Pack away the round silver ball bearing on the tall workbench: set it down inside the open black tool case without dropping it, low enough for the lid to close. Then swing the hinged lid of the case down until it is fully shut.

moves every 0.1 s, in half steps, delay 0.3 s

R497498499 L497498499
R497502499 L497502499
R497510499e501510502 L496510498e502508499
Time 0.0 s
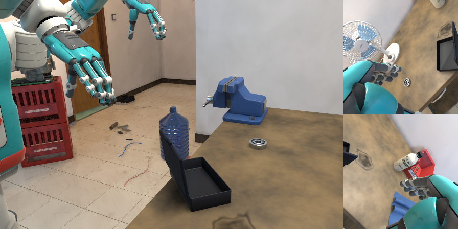C519 R472527350500600500589500454064t510492581i514569582m503570583r492570580l481569568e435496309 L487511418500600500411500546064t510508581i514431582m503430583r492430580l481431568e434501455

R496522498e500520500 L496522498e499518498
R496532498e502530499 L497532499e501530497
R497542499e503538501 L497540499e499536498
R497550499e504546499 L497550499e496540498
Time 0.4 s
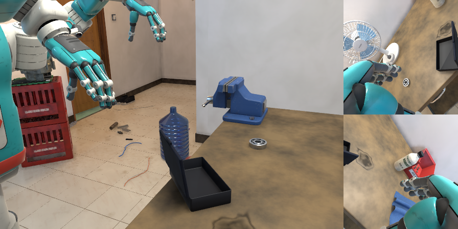C519 R472528350500600500589500454064t510492581i514569582m503570583r492570580l481569568e435497309 L487513418500600500411500546064t510508581i514431582m503430583r492430580l481431568e434501455

R496554498e506550498 L497554499e494542499
R496548498e504544499 L494548499e497540499
R497538499e504538499 L496538498e502538499
R497534499e503536501 L497534499e503536498
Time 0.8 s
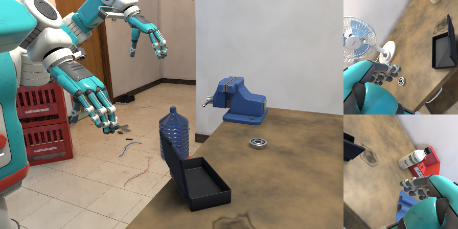C519 R472538350500600500589500454064t510492581i514569582m503570583r492570580l481569568e436504308 L487523418500600500411500546064t510508581i514431582m503430583r492430580l481431568e433509455

R497538499e504540499 L497538499e503538498
R497538499e504540499 L497538499e503538498
R496540501e504540499 L497538499e501536497
R496538501e504540499 L494538499e502538496
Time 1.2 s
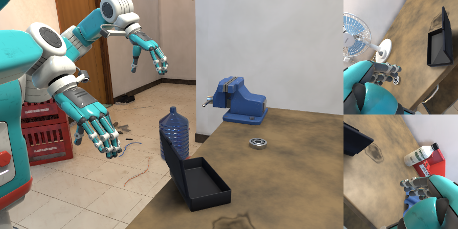C519 R472547350500600500589500454064t510492581i514569582m503570583r492570580l481569568e437513308 L487532418500600500411500546064t510508581i514431582m503430583r492430580l481431568e432517454

R496540498e504542499 L494538499e503540498
R496538498e504540499 L497536499e503538498
R497538499e504540499 L497538499e503538498
R497538499e506540501 L497538499e503538498
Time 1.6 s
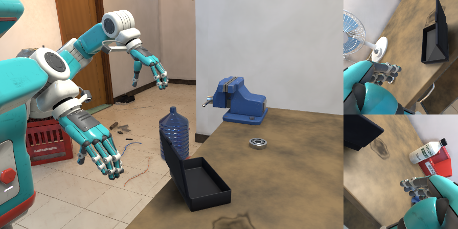C519 R472556350500600500589500454064t510492581i514569582m503570583r492570580l481569568e437522308 L487540418500600500411500546064t510508581i514431582m503430583r492430580l481431568e431525454

R497536499e504538499 L497538499e503536498
R497534499e504536499 L497536499e502534496
R496536501e504538499 L496536501e502538496
R496542501e506542498 L494540499e503542498
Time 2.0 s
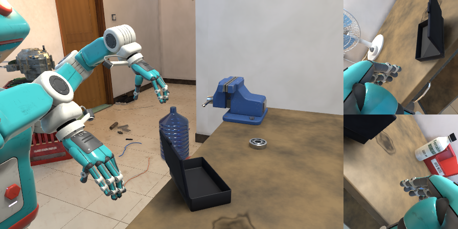C519 R472565350500600500589500454064t510492581i514569582m503570583r492570580l481569568e438530308 L487549418500600500411500546064t510508581i514431582m503430583r492430580l481431568e431534454

R497538499e504538499 L496536498e503538498
R497528499e504534499 L497528499e505534497
R497518499e503528501 L496520501e507530496
hold
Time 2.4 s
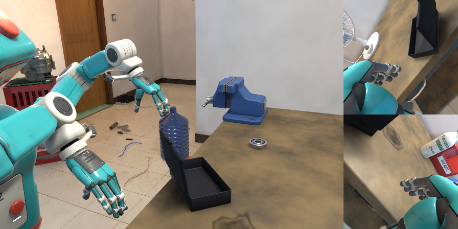C519 R472573350500600500589500454064t510492581i514569582m503570583r492570580l481569568e439538307 L487557418500600500411500546064t510508581i514431582m503430583r492430580l481431568e430542453

hold
R494500499
hold
hold
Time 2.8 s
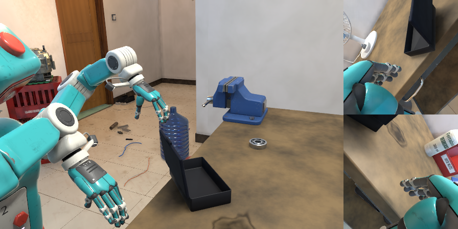C519 R472576350500600500589500454064t510492581i514569582m503570583r492570580l481569568e440544307 L487561418500600500411500546064t510508581i514431582m503430583r492430580l481431568e430548452

L503500501499496498500
L508500502497492499500
L512498500496490501500
L513498498496490501500
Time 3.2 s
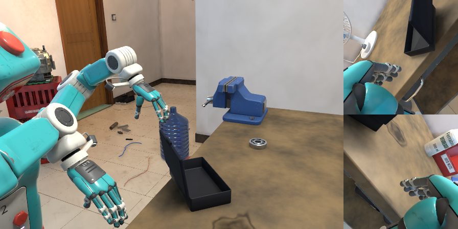C519 R472576350500600500589500454064t510492581i514569582m503570583r492570580l481569568e440543307 L487561418500600500411500546064t510508581i514431582m503430583r492430580l481431568e430548453

L516500499496488501500
L520500501496486501500
L523500502496482501500
L528500503494480499500
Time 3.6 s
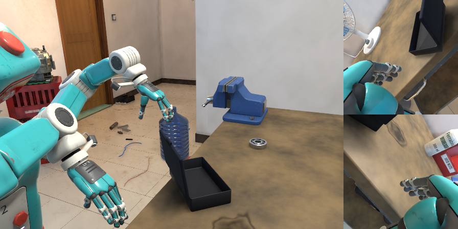C519 R472576350500600500589500454064t510492581i514569582m503570583r492570580l481569568e440543307 L490561418500600497408501539064t510508581i514431582m503430583r492430580l481431568e432547452

L534500504492478498500
L538502504490476499500
L544504505490474499500
L548504507492470498500
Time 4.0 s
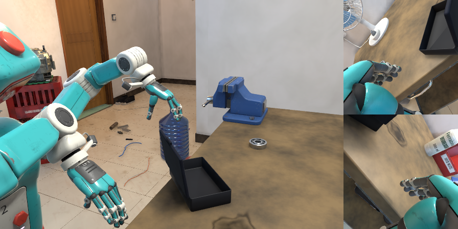C519 R472576350500600500589500454064t510492581i514569582m503570583r492570580l481569568e440543307 L496561418500600493404502526064t510508581i514431582m503430583r492430580l481431568e435546452

L553502508491468497500
L558502505490468495500
L561504506490468495500
L562504507490466495500
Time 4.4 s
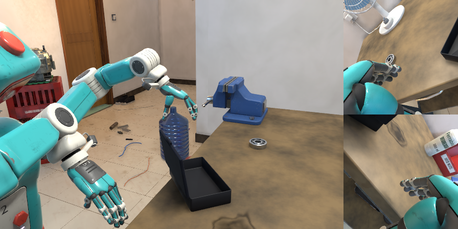C519 R472577350500600500589500454064t510492581i514569582m503570583r492570580l481569568e440543307 L507562420503599486400504505064t510508581i514431582m503430583r492430580l481431568e442546450

L561506510490466495500e545502478
L560510511490466495500
L559512507491468494500
L558514505493470493500
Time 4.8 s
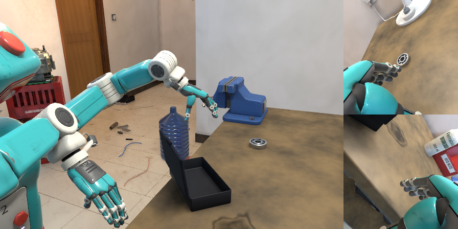C519 R472577350500600500589500454064t510492581i514569582m503570583r492570580l481569568e440543307 L521563421510597479402506480064t510508581i514431582m503430583r492430580l481431568e453549447

L557518503495474492500
L555520504493474493500
L551520505494476494500
L545520504496480493500
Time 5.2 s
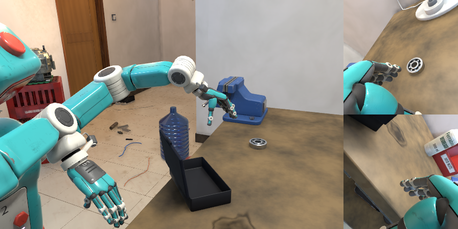C519 R472576350500600500589500454064t510492581i514569582m503570583r492570580l481569568e440543307 L535566423519595476410508458064t510508581i514431582m503430583r492430580l481431568e460543441

L538518504497482495500
L531516504497484495500
L525514502497486495500
L524510504498488497500
